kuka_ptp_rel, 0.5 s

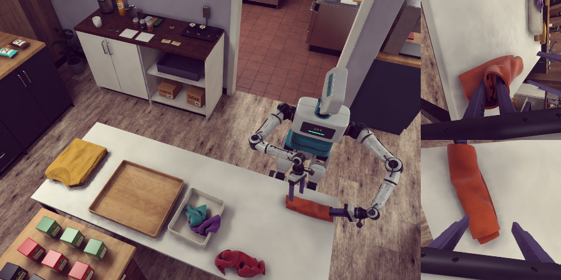R joints 80 24 -74 101 65 -86 10, 527 -16 101, 37 21 -90, 85 -46 24, 99. L joints 97 45 -131 67 -3 63 161, 536 188 35, 0 -84 -54, 3 -54 84, 22. Torso joints 287. Base. Camera 1550 -184 1721, -59 -24 -77, -36 93 -1

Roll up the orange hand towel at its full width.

R: PTP_REL {A1 2.77, A2 -7.09, A3 0.58, A4 -15.86, A5 11.67, A6 -4.19, A7 -22.10}
R: GRIP(106.4)
L: PTP_REL {A1 0.03, A2 0.01, A3 -0.01, A4 0.05, A5 -0.01, A6 -0.03, A7 0.01}
L: GRIP(21.7)
